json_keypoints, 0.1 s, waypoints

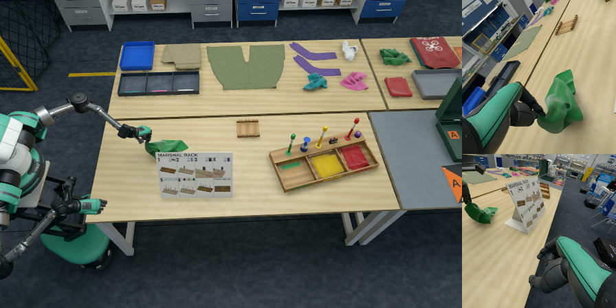R 438 -168 214, -1 39 -92, 100 1 0, 24, tips 15 20 124, 15 73 125, 6 44 74, -10 40 66, -21 39 60. L 629 262 144, 2 0 -100, -65 -76 -1, 0, tips 3 -52 119, 20 -35 118, 6 -46 69, -10 -41 60, -21 -40 54. Base. Camera 1079 -851 1725, 2 53 -84, 100 -4 0
{"right": {"points": [439.0, -214.7, 324.5, 416.4, -168.4, 213.9, 460.2, -168.0, 213.8], "thumb": [14.6, 19.8, 124.4], "index": [15.3, 73.3, 125.3], "middle": [6.1, 43.7, 74.1], "ring": [-10.1, 40.3, 65.7], "little": [-21.5, 39.3, 59.6]}, "left": {"points": [626.9, 262.1, 263.5, 622.7, 254.6, 143.4, 635.7, 269.9, 143.6], "thumb": [2.8, -52.2, 119.5], "index": [19.7, -34.6, 118.4], "middle": [6.1, -46.0, 69.2], "ring": [-9.7, -40.6, 59.9], "little": [-20.9, -39.7, 54.3]}, "base": [0.0, 0.0, 0.000]}

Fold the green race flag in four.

{"right": {"points": [437.8, -224.7, 321.4, 415.3, -170.7, 214.5, 458.6, -170.3, 214.3], "thumb": [14.8, 20.1, 124.4], "index": [15.2, 73.5, 125.3], "middle": [5.7, 43.6, 73.6], "ring": [-10.2, 40.6, 65.8], "little": [-21.3, 39.4, 59.7]}, "left": {"points": [603.7, 241.7, 314.4, 606.3, 235.3, 194.2, 620.2, 249.5, 195.4], "thumb": [18.8, -80.1, 104.9], "index": [24.4, -15.6, 103.5], "middle": [6.0, -46.5, 65.9], "ring": [-9.7, -40.6, 57.7], "little": [-21.0, -40.9, 51.6]}, "base": [0.1, 0.2, -0.001]}
